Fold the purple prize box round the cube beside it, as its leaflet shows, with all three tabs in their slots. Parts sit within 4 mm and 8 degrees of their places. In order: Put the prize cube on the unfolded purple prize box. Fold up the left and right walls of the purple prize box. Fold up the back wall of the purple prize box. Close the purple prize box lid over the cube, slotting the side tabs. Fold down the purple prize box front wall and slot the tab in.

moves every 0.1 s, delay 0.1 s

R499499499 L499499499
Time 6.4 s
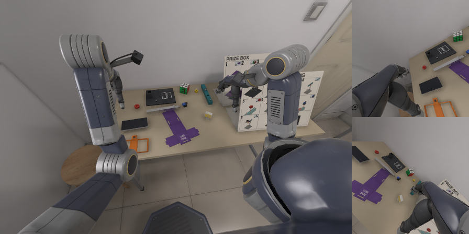C550 R550592351500600500463500593096t515488623i521606624m504606625r487607622l472604602e588607301 L445584346500600500537500407096t515512623i521394624m504394625r487393622l472396602e456600286

B504500500
B515500500
R499500500 B528500500
B538500500
L498503503 B544500499
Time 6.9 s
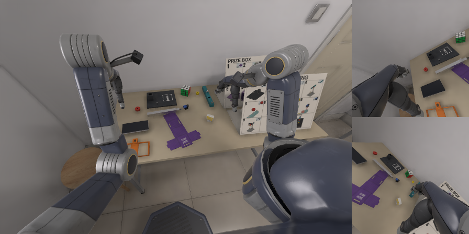C550 R549592352500600500463500593096t515488623i521606624m504606625r487607622l472604602e588607301 L445583347500600500537500407096t515512623i521394624m504394625r487393622l472396602e456600286

L499501500 B544500499
B538500500
B527500500
B514500500
hold
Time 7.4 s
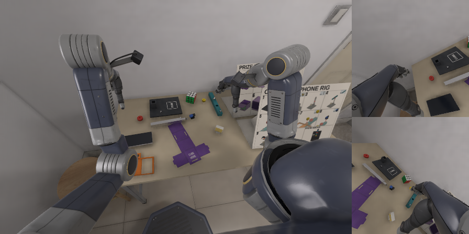C550 R550592350500600499463501593096t515488623i521606624m504606625r487607622l472604602e589607299 L445584345500600499537499407096t515512623i521394624m504394625r487393622l472396602e457600284

hold
hold
hold
hold
hold
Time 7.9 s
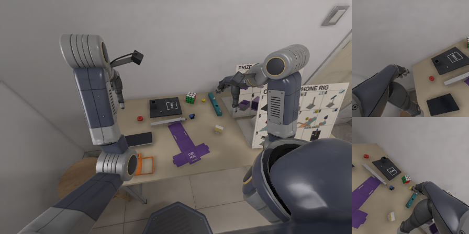C550 R549592351500600500463500593096t515488623i521606624m504606625r487607622l472604602e588607302 L445584346500600500537500407096t515512623i521394624m504394625r487393622l472396602e455600286

hold
hold
hold
R491501518500505500500t500501500i500499500m500498500r500498500l500499501e506489504
R483504537500509500500t500504501i500498501m500499500r500496500l500497501e512477509
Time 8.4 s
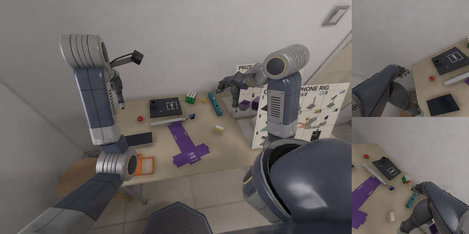C550 R549592352500600500464500593096t515488623i521606624m504606625r487607622l472604602e588607302 L445584346500600500537500407096t515512623i521394624m504394625r487393622l472396602e455600286

R481508544500511500500t500517504i500491503m500493501l500498501e511473513
R481510543501512500500t500502501i500498501m500497500e499481517
R482512542501512500500e488490520
R482513542501512500500l500499501e482494521
R482515542501512500500t500497499e479495521
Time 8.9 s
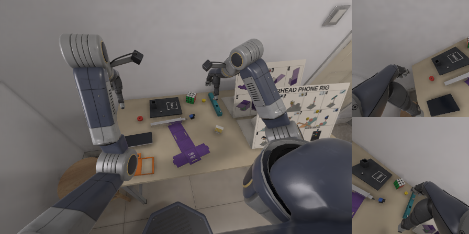C550 R539597375500600499484501599094t515493625i521602626m504602625r487603622l472602603e589596309 L445584346500600500537500407096t515512623i521394624m504394625r487393622l472396602e456600286

R482518541501513500500l501500500e477496520
R483520540501514500500l501500500e475498519
R484522539502514499500e471501518
R485525538501514499500
R485529536501514500500l499500500
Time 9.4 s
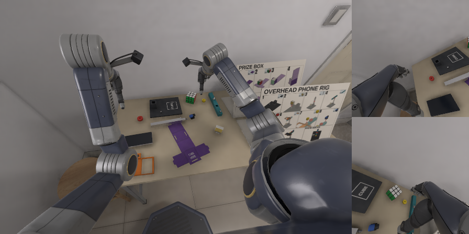C550 R530609398500600499509501600096t515491624i521602625m504602625r487603622l473602604e576594320 L445584346500600500537500407096t515512623i521394624m504394625r487393622l472396602e456600286

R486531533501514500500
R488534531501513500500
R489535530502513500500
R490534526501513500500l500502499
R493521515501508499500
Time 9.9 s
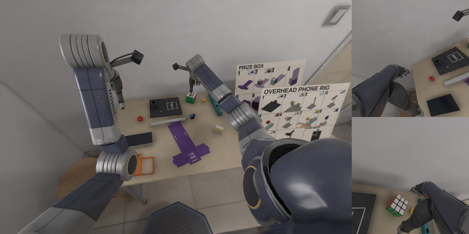C550 R524627416500600499533501594096t515491624i521602625m504602625r487603622l472600605e560594326 L445583346500600500537500407096t515512623i521394624m504394625r487393622l472396602e456600286

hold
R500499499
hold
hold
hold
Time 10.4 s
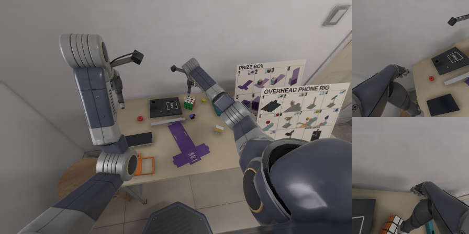C550 R523630418500600500537500593096t515491624i521602625m504602625r487603622l472602604e555593328 L445583346500600500537500407096t515512623i521394624m504394625r487393622l472396602e456600286

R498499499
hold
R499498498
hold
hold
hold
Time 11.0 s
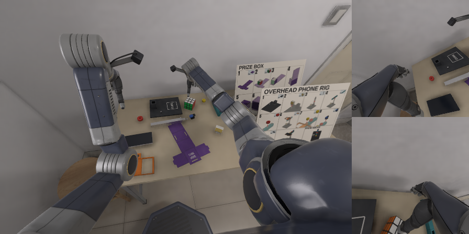C550 R522630418500600500537500593096t515491624i521602625m504602625r487603622l472602604e555593328 L445583346500600500537500407096t515512623i521394624m504394625r487393622l472396602e456600286

R497499478500504500500e509508494
R495499461500507500500e515516488
R497499470500505500500
R499498488
hold
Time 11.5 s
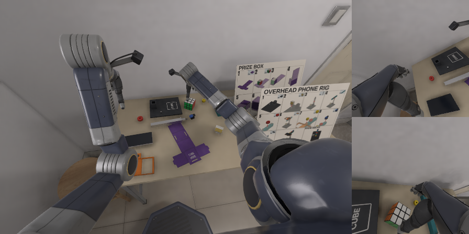C550 R521630408500600501543499590096t515491624i521602625m504602625r487603622l472602604e559598325 L445584346500600500537500407096t515512623i521394624m504394625r487393622l472396602e456600286

hold
R495499488500501500500
R492499477
R494499482
R498499493
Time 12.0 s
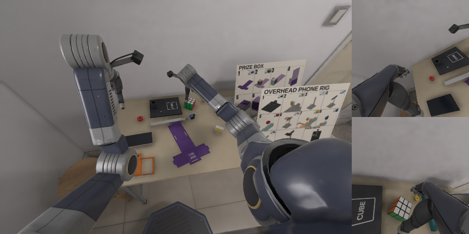C550 R519630402500600500544500590096t515491624i521602625m504602625r487603622l472602604e560600323 L445584346500600500537500407096t515512623i521394624m504394625r487393622l472396602e456600286

hold
hold
hold
R500498498
hold
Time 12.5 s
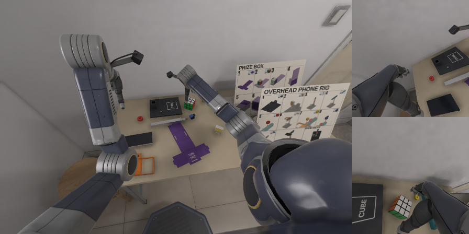C550 R519631402500600500544500590096t515491624i521602625m504602625r487603622l472602604e560601323 L445584346500600500537500407096t515512623i521394624m504394625r487393622l472396602e456600286

hold
hold
R500511502
R500523505500499500500
R500528504
R500524501
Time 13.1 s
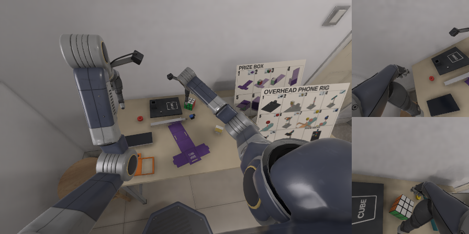C550 R519635403500600500544500590096t515491624i521602625m504602625r487603622l472602604e560602322 L445584346500600500537500407096t515512623i521394624m504394625r487393622l472396602e456600286

R499514498
hold
hold
R500499499
Rt500506500i500498500m500496500r500496500l500497502
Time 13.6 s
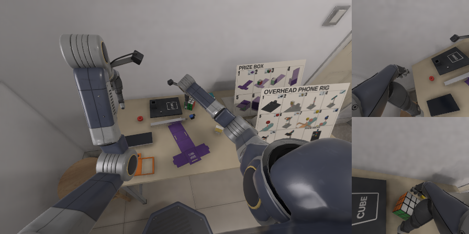C550 R519642403500600500543500590096t515491624i521602625m504602625r487603622l472602604e559605320 L445584346500600500537500407096t515512623i521394624m504394625r487393622l472396602e456600286

Ri500497500m500495500r500495500l500496502
Rt500506500i500496500m500495500r500495500
Rt500506500i500496500m500495500r500495500l500498501
Rt500506500i500496500m500495500r500495500
Rt500506500i500496500m500495500r500495500l500498501
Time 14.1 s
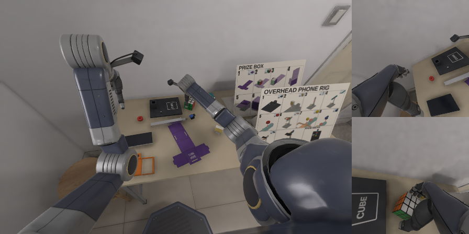C550 R519642403500600500544500590080t515500624i521596626m504595625r488595622l472598606e559605320 L445584346500600500537500407096t515512623i521394624m504394625r487393622l472396602e456600286

Rt500506500i500496500m500495500r500495500l500498501
Rt500506500i500496500m500495500r500495500l500497501
Rt500505500i500496500m500495500r500495500l500496501
Rt500505500i500496500m500495500r500495500
Rt500505500i500496500m500495500r500495500l500493502
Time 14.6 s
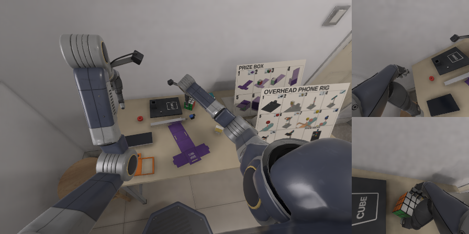C550 R519642403500600500544500590065t515509624i521590626m504587625r488587622l472593607e559605320 L445584346500600500537500407096t515512623i521394624m504394625r487393622l472396602e456600286

Rt500505500i500496500m500495500r500495500l501490502
Ri500496500m500495500r500495500
Rt500503500i500496500m500495500r500495500l500495500
Rt500499500i500496500m500501500r500495500l500496500
Ri500496500m500501500r500501500l500496500
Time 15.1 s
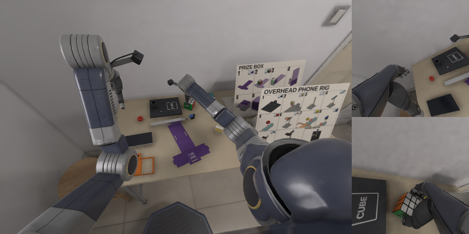C550 R519642403500600500544500590055t515513624i521583626m504581626r488580622l473582609e559605320 L445584346500600500537500407096t515512623i521394624m504394625r487393622l472396602e456600286

Ri500495500l500496500
Ri500495500l500496500
Rt500504500i500499500m500499500r500499500l500500499
R499495499t500511499i500497499m500497499l500501500
R499477499t501516498i500495499m500496499r500498500e502489507
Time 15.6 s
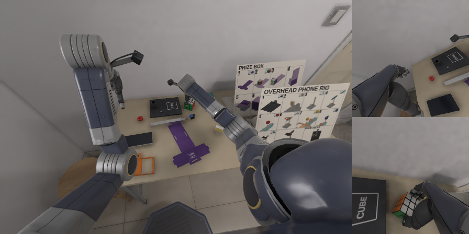C550 R519642403500600500544500590054t515512624i521580626m504582625r488581622l473577609e559605320 L445584346500600500537500407096t515512623i521394624m504394625r487393622l472396602e456600286

R499460498500498500500i500492499r500498500e504483510
R495467493500491500500t501515498i500490499m500495499l500498500e506489505
R488484488500485500500r500497500
R479493481500482500500
R471495474500481500500
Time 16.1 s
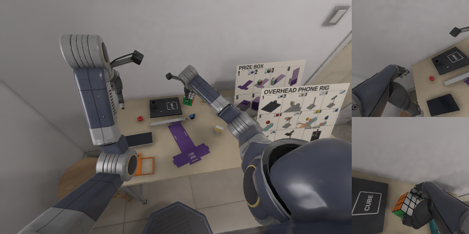C550 R516630400500600500529500596052t516514624i521580625m504581625r487580622l472576609e562601322 L445584346500600500537500407096t515512623i521394624m504394625r487393622l472396602e456600286

R465496468500482500500
R461497464500482500500e497506497
R459498463500482500500e495504499
R460498464500483500500e493504499
R461498464499483500500e491504500
